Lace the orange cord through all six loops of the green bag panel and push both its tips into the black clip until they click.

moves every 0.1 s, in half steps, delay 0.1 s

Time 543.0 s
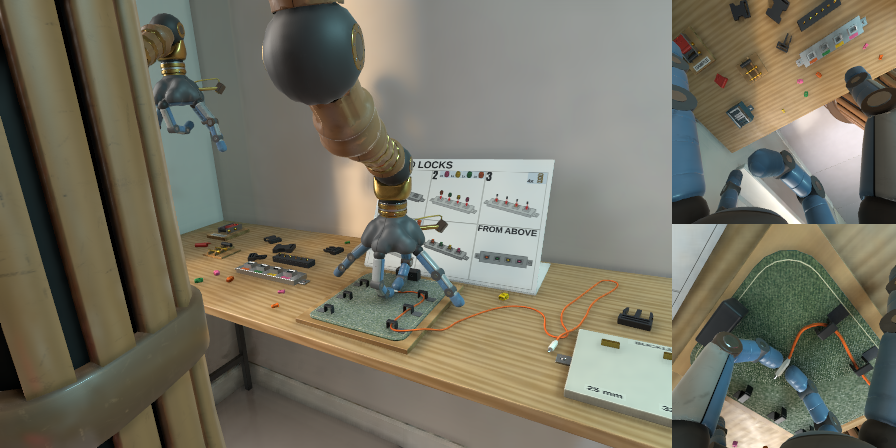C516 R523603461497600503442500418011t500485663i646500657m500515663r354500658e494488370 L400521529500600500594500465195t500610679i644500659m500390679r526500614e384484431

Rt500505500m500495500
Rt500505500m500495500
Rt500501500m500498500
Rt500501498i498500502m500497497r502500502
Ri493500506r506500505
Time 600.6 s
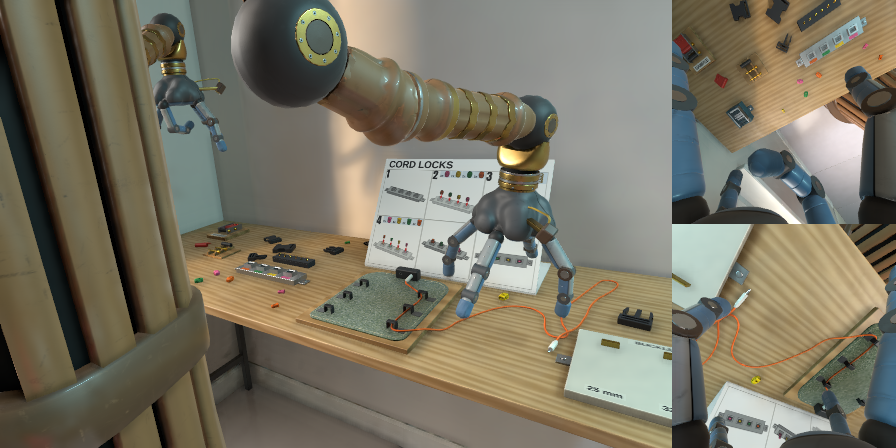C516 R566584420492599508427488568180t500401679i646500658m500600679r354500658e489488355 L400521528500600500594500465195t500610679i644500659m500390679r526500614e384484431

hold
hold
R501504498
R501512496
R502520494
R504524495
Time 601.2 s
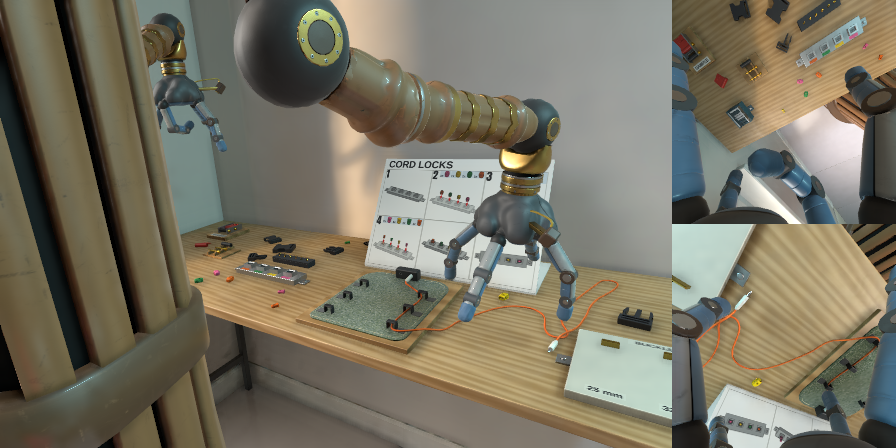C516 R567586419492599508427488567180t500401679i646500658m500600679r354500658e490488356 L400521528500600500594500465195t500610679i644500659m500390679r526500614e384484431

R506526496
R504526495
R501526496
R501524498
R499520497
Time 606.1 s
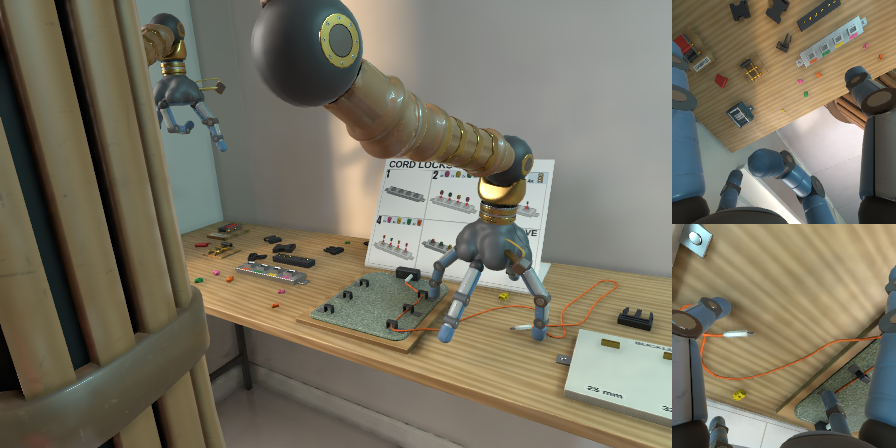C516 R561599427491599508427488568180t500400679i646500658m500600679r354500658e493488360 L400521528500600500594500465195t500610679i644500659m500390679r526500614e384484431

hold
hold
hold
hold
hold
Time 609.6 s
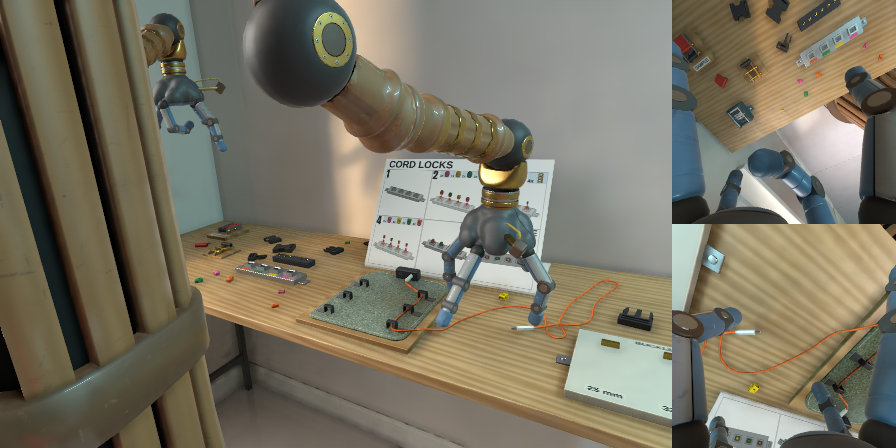C516 R564593426495600506436493576135t500418679i646500658m500572679r354500658e492488358 L400521528500600500594500465195t500610679i644500659m500390679r526500614e384484431

R514496491498520499500t500509500m500488500
R514496491496520499500t500509500m500488500
R514496491496522499500t500509500m500488500
R514496491497522497500t500512500m500488500
R516496493499520497500t500512500m500488498
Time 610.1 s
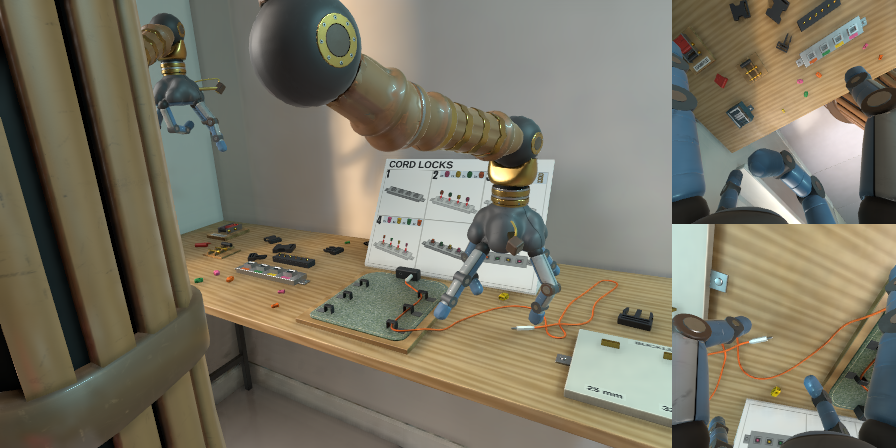C516 R568592424497600504451495587106t500431679i646500658m500556679r354500658e493488360 L400520528500600500594500465195t500610679i644500659m500390679r526500614e384484431

R516496493498520499500t500512500m500488493
R514496491496522499500t500512500m500489490
R514498491496522499500t500512500m500489487
R514500491498520499500t500512495m500489491
R514504493498520499500t500512490m500489495
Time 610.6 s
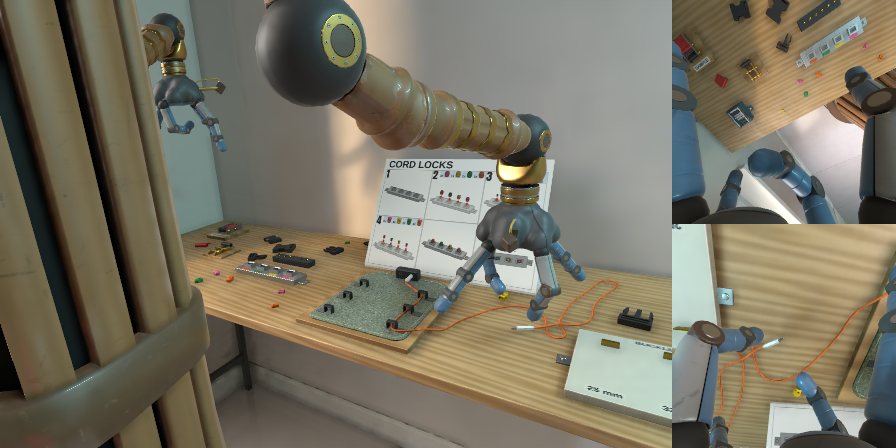C516 R573591422499600501473498596064t500452679i646500658m500535666r354500658e494488361 L400521528500600500594500465195t500610679i644500659m500390679r526500614e384484431

R511508494498522499500t500511487m500490498
R511508494498522499500t500511489m500489499
R511508494501522498500t500510494m500494500
R512508492501522498500t500508498m500495500
R512508492498520499500t500505499m500497500
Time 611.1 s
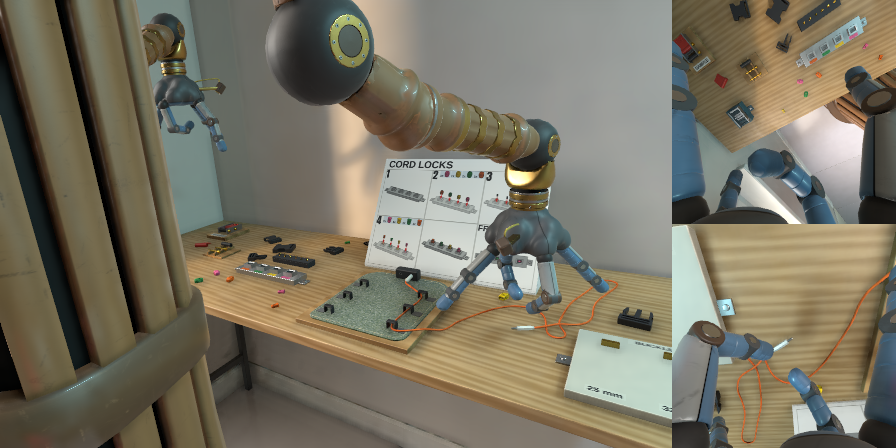C516 R576594420500600501494499600032t500470663i646500658m500522663r354500658e496488363 L400521529500600500594500465195t500610679i644500659m500390679r526500614e384484431

R509510493498516499500t500504499
R506514496500512500500t500504500
R501518496500506500500t500506500
R501520498500502500500t500505500
R499522497t500501499m500498499
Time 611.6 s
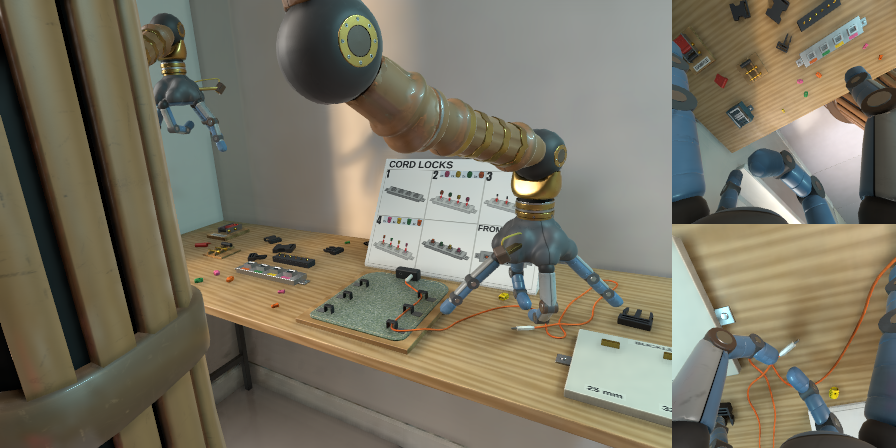C516 R579598419500600500505500600021t500478663i646500658m500519663r354500658e499488365 L400521528500600500594500465195t500610679i644500659m500390679r526500614e384484431

R500520500t500503498i497500503m500494496r502500502
R500516500t500502500i501500500m500500499r500499500
R498512499m500502501
R498506499501502498500i501500499r499500499
hold
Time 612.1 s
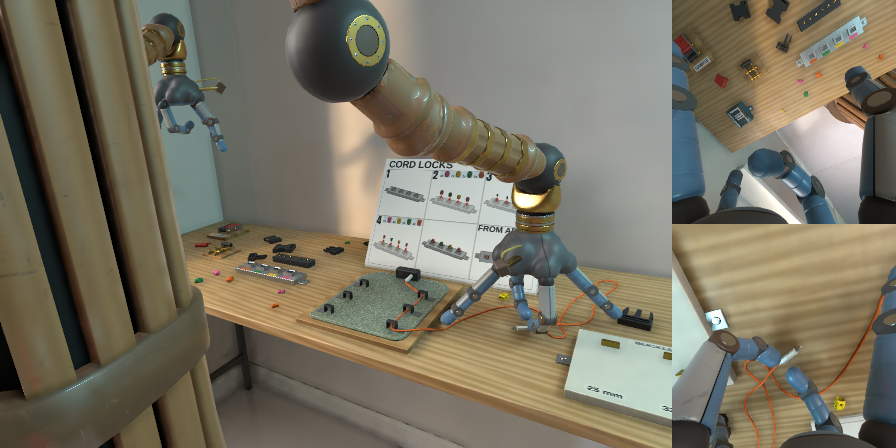C516 R579603419500600500506500600017t500481663i646500658m500518662r354500658e501487367 L400521528500600500594500465195t500610679i644500659m500390679r526500614e384484431

R499498497
hold
Ri502500498
R498500499
hold
R498502499
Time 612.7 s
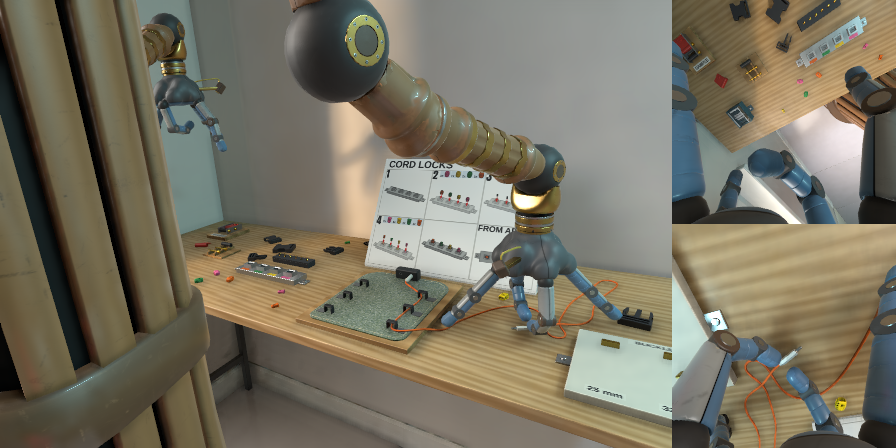C516 R579604419500600500506500600018t500481663i644500659m500519663r355500659e501487367 L400521528500600500594500465195t500610679i644500659m500390679r526500614e384484431

R498504499
R498506499
R500504500
R500504500i503500497
R501504498
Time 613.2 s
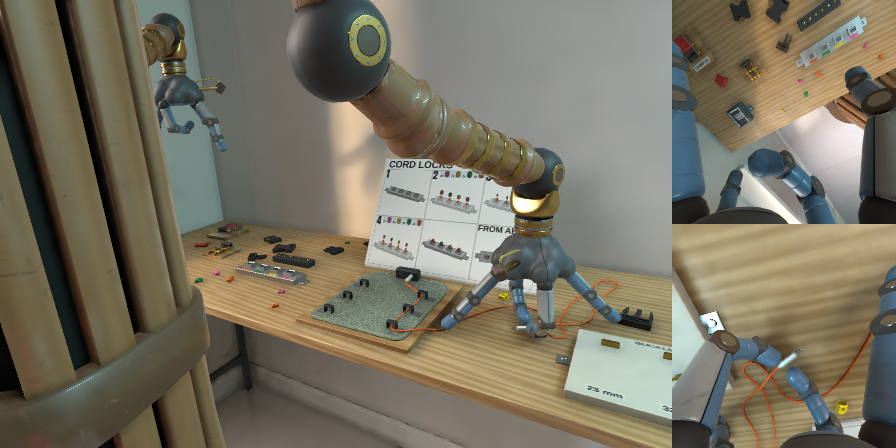C516 R579605419500600500506500600018t500481663i644500660m500519663r355500659e501487367 L400520528500600500594500465195t500610679i644500659m500390679r526500614e384484431

R499504497
hold
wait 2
Rt500505500i502500498m500495500
hold
Rt500505500m500495500
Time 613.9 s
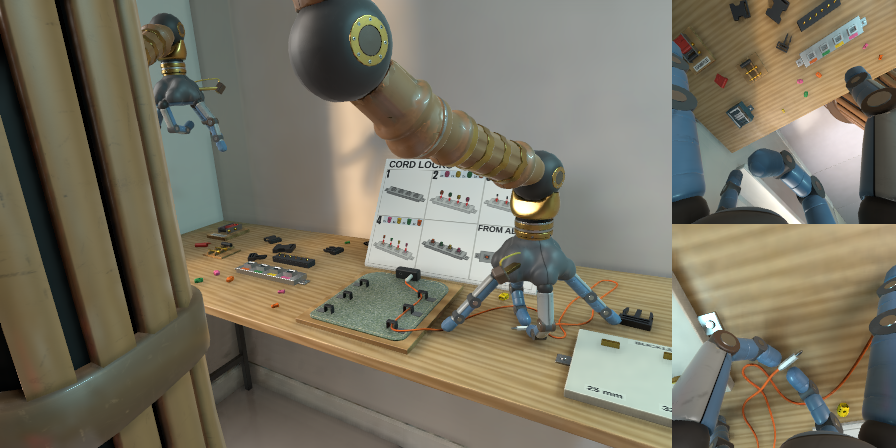C516 R579606419500600500506500600016t500482663i643500660m500518663r355500659e502487368 L400520528500600500594500465195t500610679i644500659m500390679r526500614e384484431

Rt500505500m500495500
Rt500505500m500495500
Rt500505500m500495500
Rt500505500m500494499
Rt500501499m500497497r499500499
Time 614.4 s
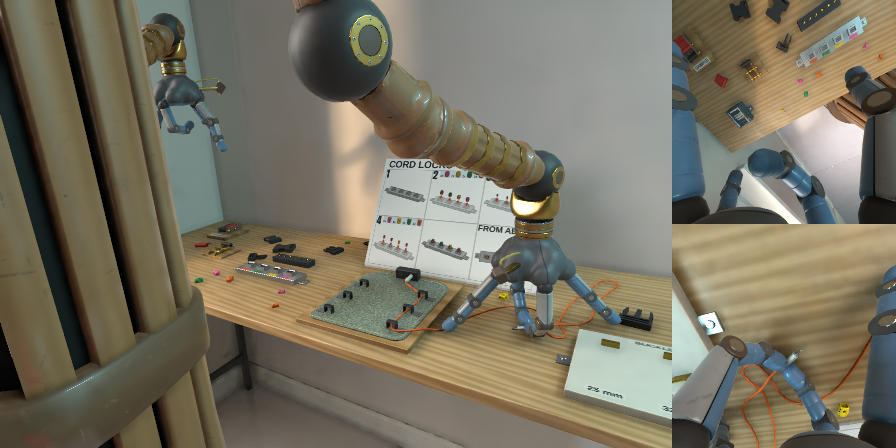C516 R579606419500600500506500600001t500491663i643500661m500511664r355500659e502487368 L400520528500600500594500465195t500610679i644500659m500390679r526500614e384484431

Rt500502497i499500501m500495495r503500503
Ri495500504r507500506
R500500500t500504497i493500505m500494496r508500507
Ri493500505m500494497r508500506
Ri492500505r506500504
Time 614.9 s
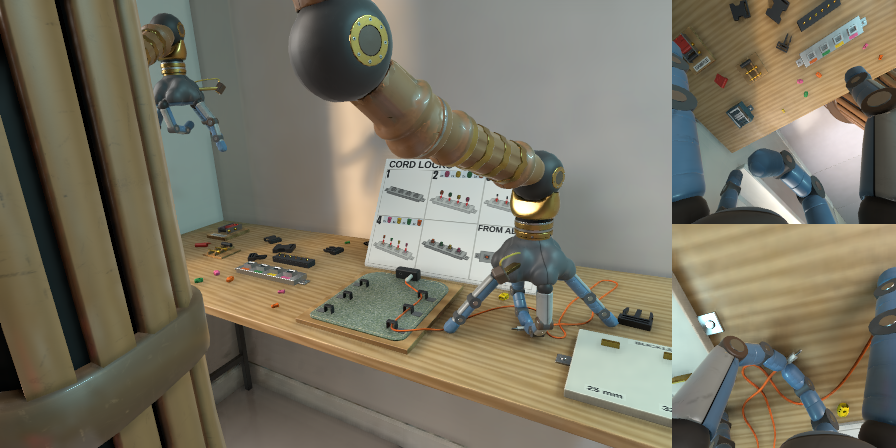C516 R579606419500600500506500600000t500491663i638500664m500510663r361500664e502487368 L400521528500600500594500465195t500610679i644500659m500390679r526500614e384484431

Ri492500505r505500504
Ri492500505r507500505
Ri492500505r507500505
Ri492500505r504500503
hold
hold
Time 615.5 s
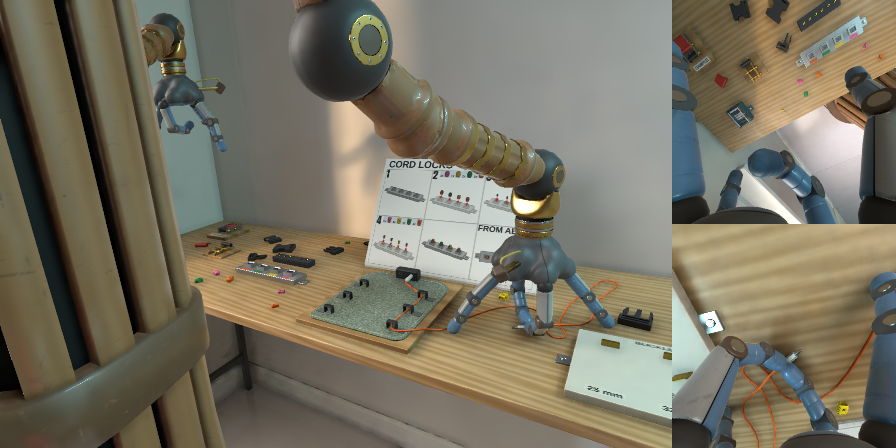C516 R579606420500600500506500600000t500491663i633500667m500509663r365500667e502487368 L400521528500600500594500465195t500610679i644500659m500390679r526500614e384484431

R499498497i492500505r503500502
R499494497
R501490498t500505497i492500505m500495497
R501486498i492500505r502500501
R501482498r502500501
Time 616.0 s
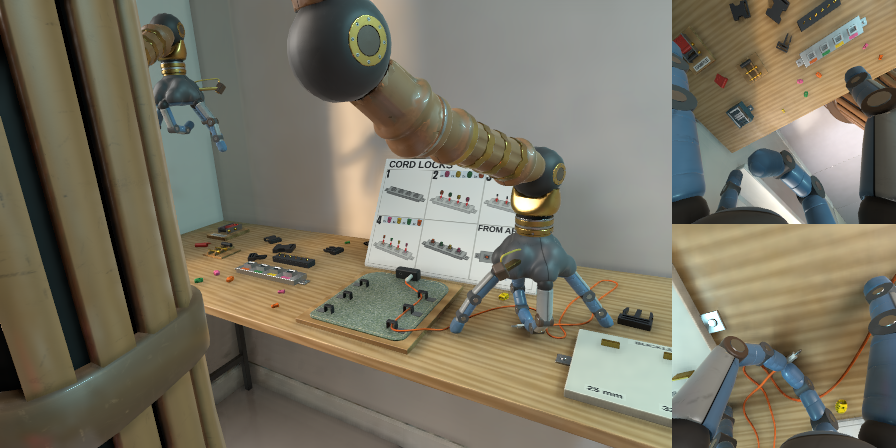C516 R579604419500600500506500600000t500491663i627500671m500509663r368500669e501487367 L400521528500600500594500465195t500610679i644500659m500390679r526500614e384484431

R498482499500498500500i496500502r503500502
R494482498r504500502
R494482500500498500500
R492484499500498500500
R494484500500498500500t500504496r504500502
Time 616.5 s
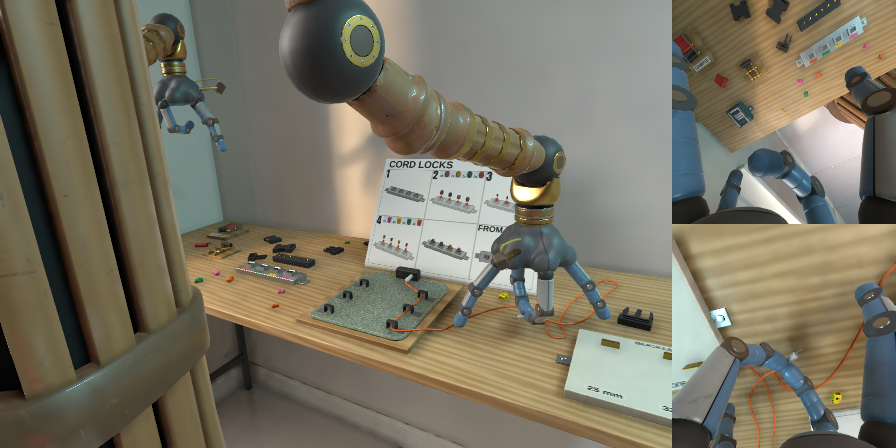C516 R578600419500600500505500600000t500491663i620500675m500510664r373500672e499488366 L400520528500600500594500465195t500610679i644500659m500390679r526500614e384484431

R494486498500498500500
R496490499500498500500r505500502
R496496499
hold
hold
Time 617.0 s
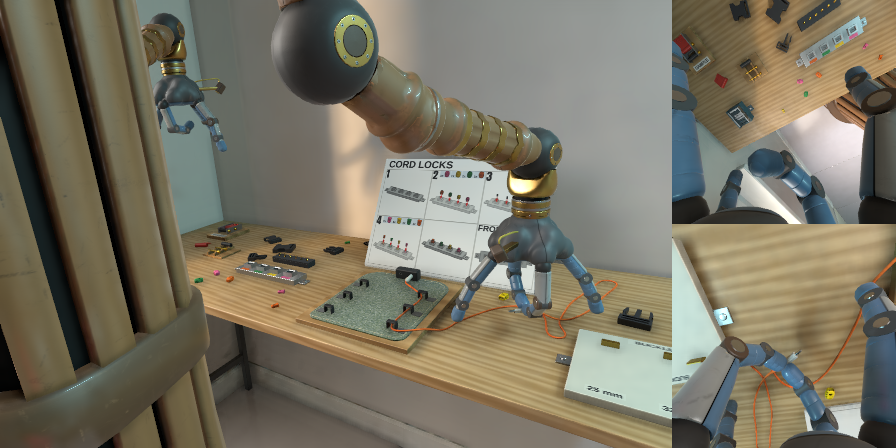C516 R577597420500600500503500600000t500491663i620500675m500510664r379500674e498488364 L400520528500600500594500465195t500610679i644500659m500390679r526500614e384484431

Rt500505496m500494495
Ri498500501m500493495r502500501
Ri497500501r503500502
Ri496500502r504500502
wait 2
R491498494500498500500
R484498491500496500500
R472498489500494500500
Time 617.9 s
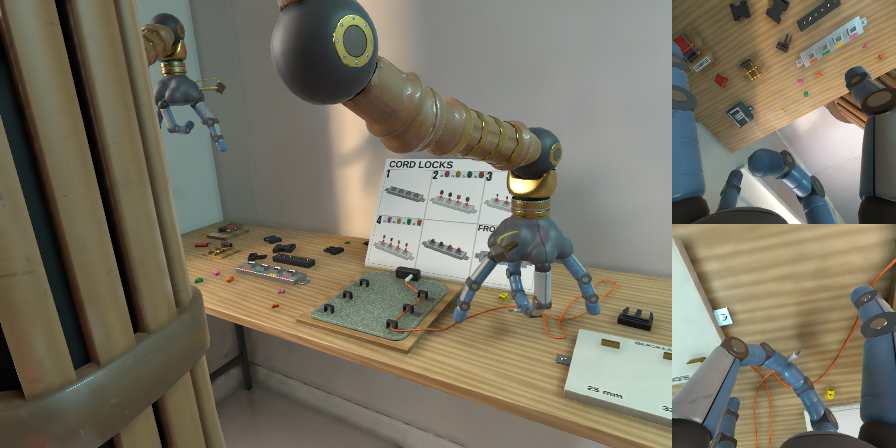C516 R577597419500600500503500600000t500491663i616500677m500510663r383500676e497488364 L400521528500600500594500465195t500610679i644500659m500390679r526500614e384484431

R465498486500492500500
R462498483500492500500
R462500483500492500500e481500467
R463500485500490500500
R465500486502490501500
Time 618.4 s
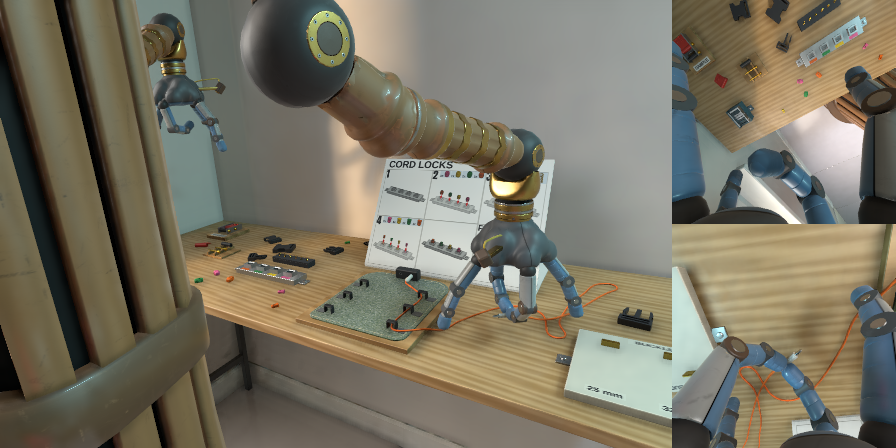C516 R568597416500600499496501600000t500491663i616500677m500510663r383500676e491488356 L400521528500600500594500465195t500610679i644500659m500390679r526500614e384484431

R464500483502492501500
R462500483500492500500
R462498483500492500500
R462498483500492500500
R463500485500492500500
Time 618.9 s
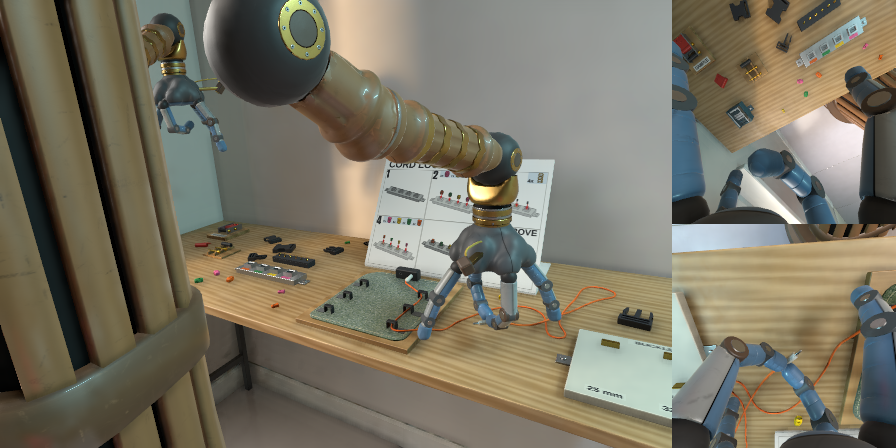C516 R559597412500600500488500599000t500491663i616500677m500510663r383500676e485487347 L400521528500600500594500465195t500610679i644500659m500390679r526500614e384484431

R465500486
R463500485501504503500
R462498487502512501500
R460500486500514500500
R461500489500514500500
